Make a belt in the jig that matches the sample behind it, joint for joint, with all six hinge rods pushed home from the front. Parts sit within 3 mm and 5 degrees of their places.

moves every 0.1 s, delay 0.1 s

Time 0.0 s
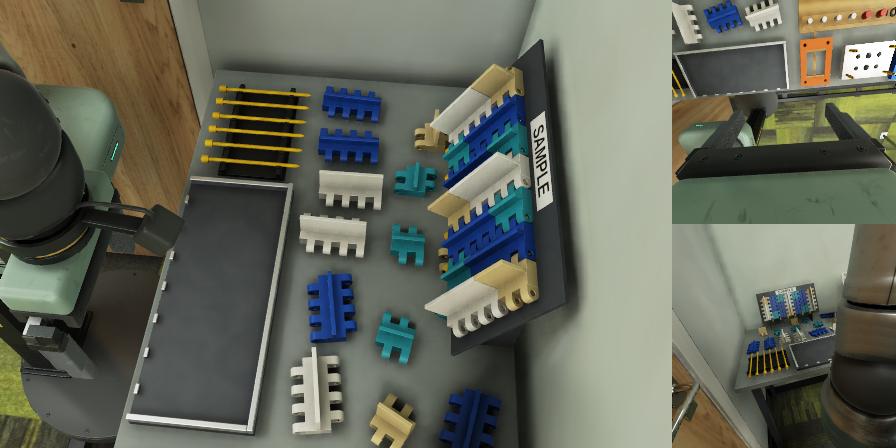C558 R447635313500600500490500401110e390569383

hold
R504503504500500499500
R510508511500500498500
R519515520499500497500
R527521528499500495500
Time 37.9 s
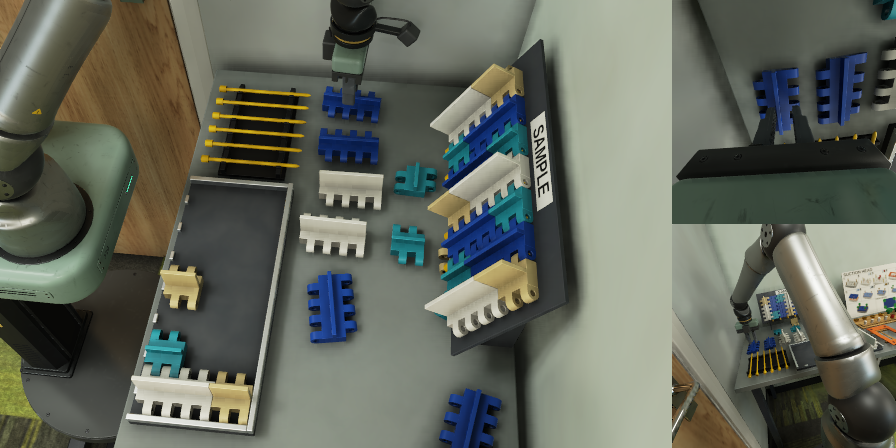C558 R505710449500600499484499401022e436611407

hold
hold
hold
R500508500
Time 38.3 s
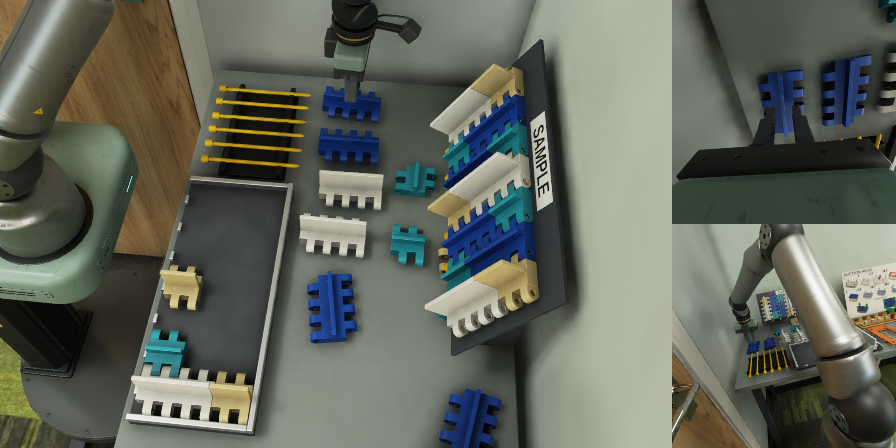C558 R505710449500600500484500401022e436611407

R500515501
R500513501
R500506500
hold
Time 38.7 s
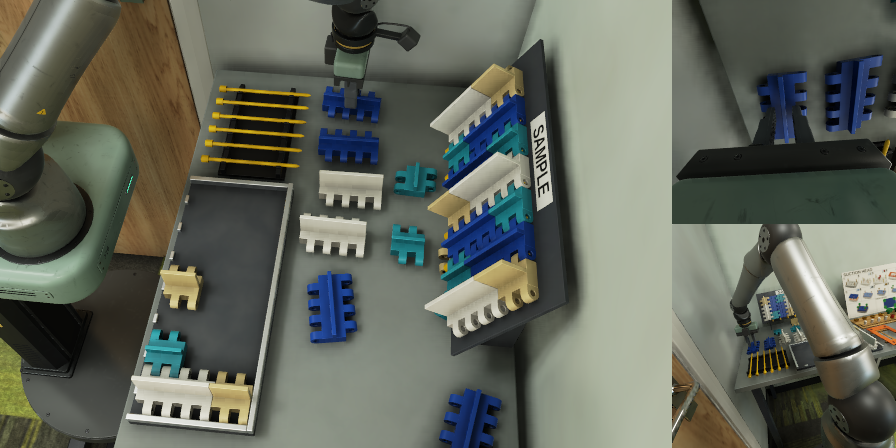C558 R505715449500600500484500401022e438612407

hold
R500500500
hold
R500500500501500500478
hold
R500500500500500500500
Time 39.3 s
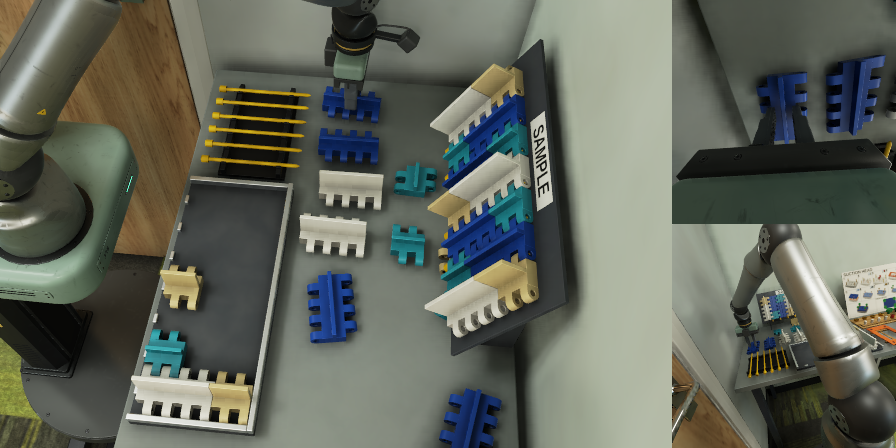C558 R505715449500600500484500401022e438612407

hold
R500498500
R500489500
R498478500
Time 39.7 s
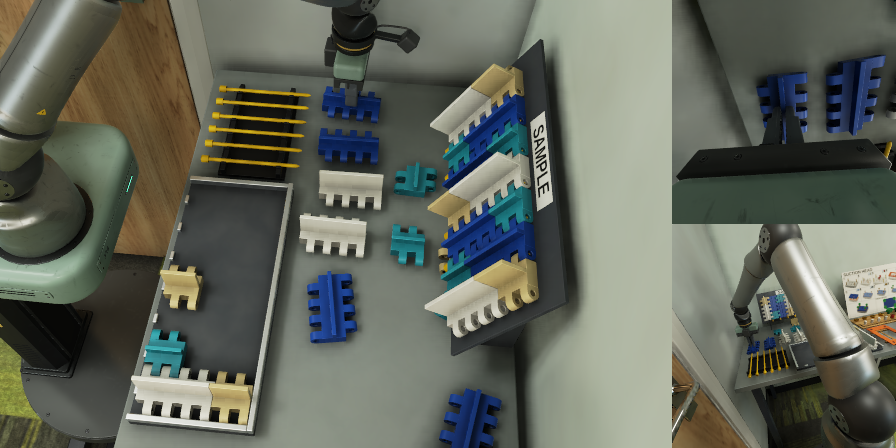C558 R505715449500600500484500401005e438612407

R489467501500499500500
R481461502500498500500
R479464502500498500500
R482473501500498501500
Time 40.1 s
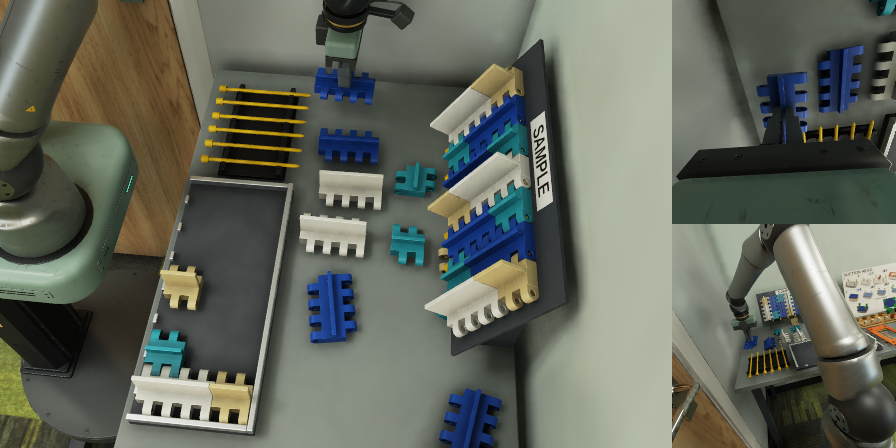C558 R499699450501600500486500401005e427605405

R489484500
R495493501
hold
hold
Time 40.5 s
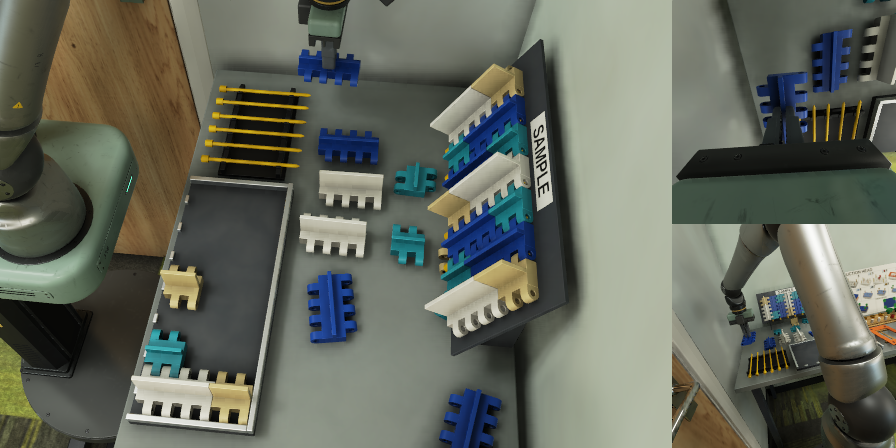C558 R495694450500600500487500401005e423603405

hold
hold
B500495500
B500486500
B500476500
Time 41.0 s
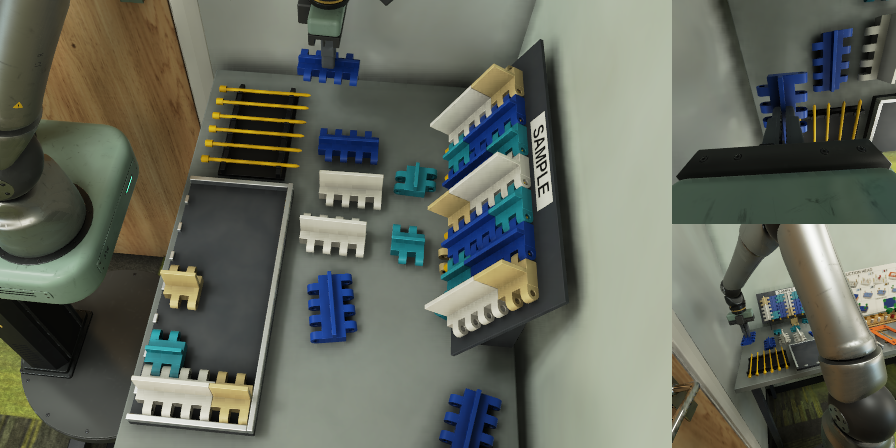C558 R495694450500600500487500401005e423603404

B500467500
B500459500
B501451500
B501445500
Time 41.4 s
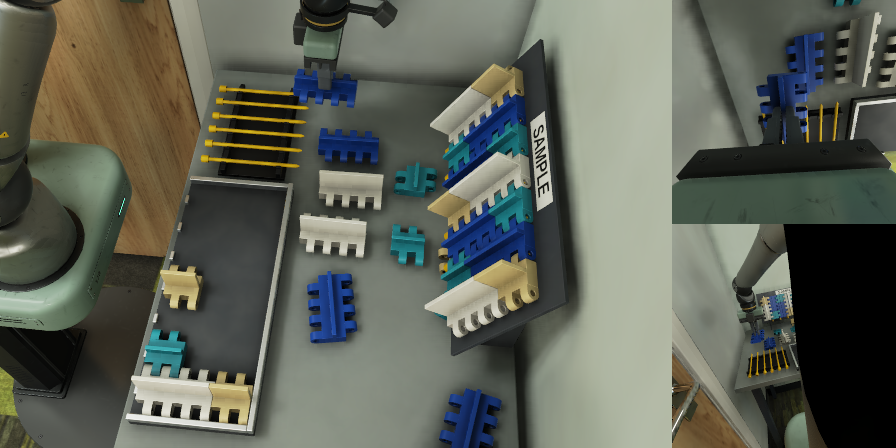C558 R493694436500600500487500401005e422603390

B500440500
B500436500
B500434500
B500433500
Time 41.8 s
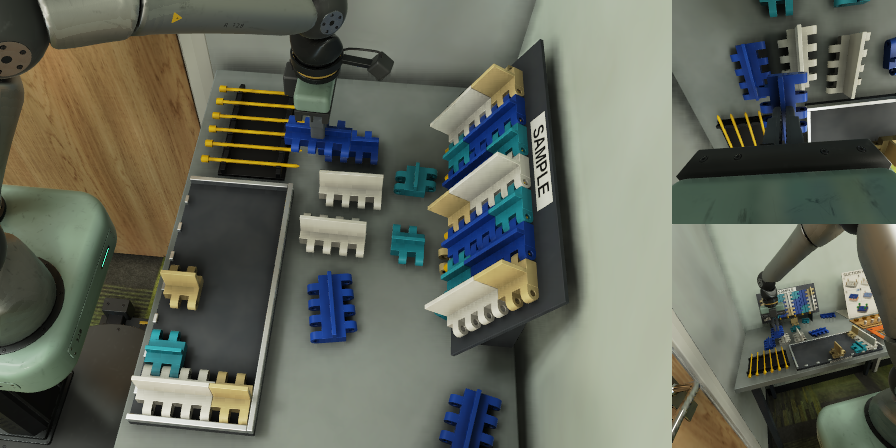C558 R491694410500600500487500401005e420603364

R500500500 B501434500
B501436500
B500439500
B500444500
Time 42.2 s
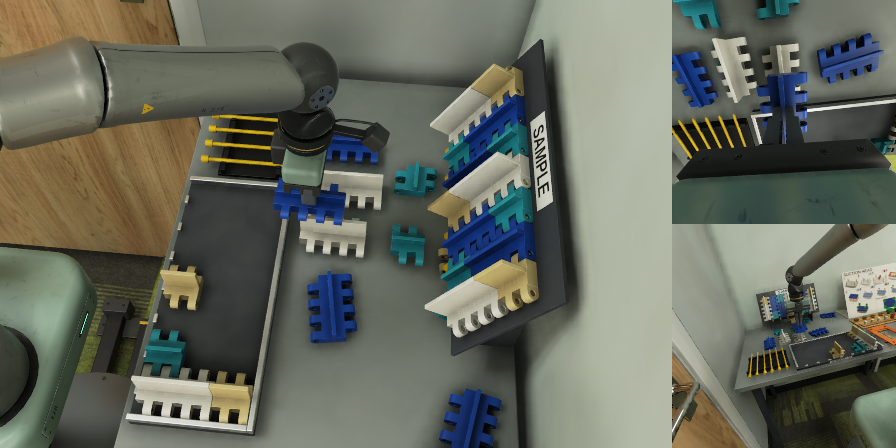C558 R489694380500600500487500401005e417603335

B500449500
B500456500
B501465500
B501474500
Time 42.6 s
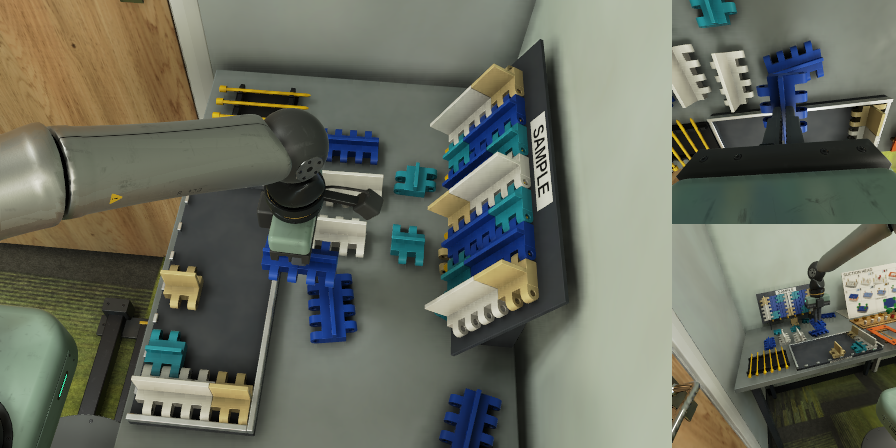C558 R486694357500600501487500401005e415603312

B500483500
B499492500
hold
hold
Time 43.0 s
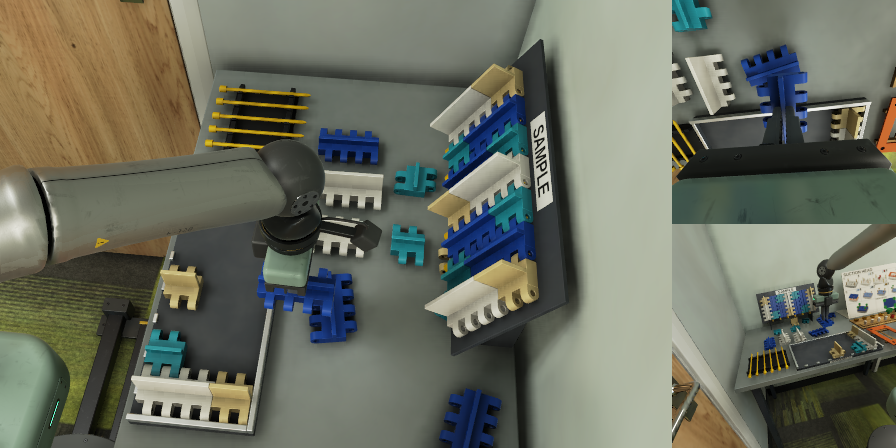C558 R485694349500600501487500401005e414603303

hold
hold
hold
R492504494
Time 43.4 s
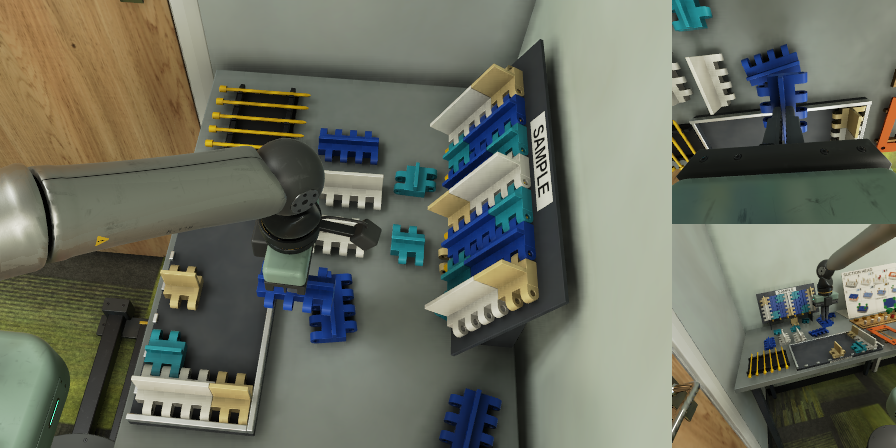C558 R485694349500600500487500401005e414603304

R482508487500499500500
R472513480
R465517475500499500500
R462518472
